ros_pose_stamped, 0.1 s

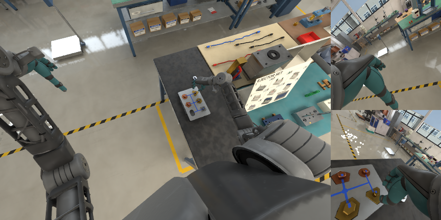R 403 -477 77, 2 5 -100, 94 34 3, 29, tips 15 25 124, 24 69 125, 6 69 125, -10 40 66. L 642 154 478, 0 0 -100, -100 0 0, 96, tips 15 12 123, 21 -106 124, 4 -106 125, -13 -107 122. Base. Camera 202 -31 835, 25 -18 -95, -59 -81 0
right_pose: {position: {x: 0.4029, y: -0.4770, z: 0.0769}, orientation: {x: -0.574, y: -0.819, z: -0.026, w: 0.009}}
right_gripper: {position: 0.0293}
right_thumb: {thumb_x: 0.0155, thumb_y: 0.0246, thumb_z: 0.1242}
right_index: {index_x: 0.0237, index_y: 0.0687, index_z: 0.1251}
right_middle: {middle_x: 0.0059, middle_y: 0.0691, middle_z: 0.1255}
right_ring: {ring_x: -0.0098, ring_y: 0.0404, ring_z: 0.0658}
left_pose: {position: {x: 0.6417, y: 0.1536, z: 0.4778}, orientation: {x: -0.707, y: 0.707, z: 0.000, w: 0.000}}
left_gripper: {position: 0.0960}
left_thumb: {thumb_x: 0.0151, thumb_y: 0.0120, thumb_z: 0.1231}
left_index: {index_x: 0.0211, index_y: -0.1057, index_z: 0.1242}
left_middle: {middle_x: 0.0040, middle_y: -0.1062, middle_z: 0.1253}
left_ring: {ring_x: -0.0125, ring_y: -0.1069, ring_z: 0.1215}
base: {forward: 0.0000, left: 0.0000, turn_left: 0.000}

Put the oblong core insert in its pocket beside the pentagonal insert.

right_pose: {position: {x: 0.4102, y: -0.4842, z: 0.0771}, orientation: {x: -0.635, y: -0.773, z: -0.021, w: 0.007}}
right_gripper: {position: 0.0295}
right_thumb: {thumb_x: 0.0156, thumb_y: 0.0240, thumb_z: 0.1242}
right_index: {index_x: 0.0237, index_y: 0.0693, index_z: 0.1250}
right_middle: {middle_x: 0.0058, middle_y: 0.0695, middle_z: 0.1254}
right_ring: {ring_x: -0.0099, ring_y: 0.0404, ring_z: 0.0659}
left_pose: {position: {x: 0.6417, y: 0.1536, z: 0.4779}, orientation: {x: -0.707, y: 0.707, z: 0.000, w: 0.000}}
base: {forward: 0.0000, left: -0.0001, turn_left: 0.000}
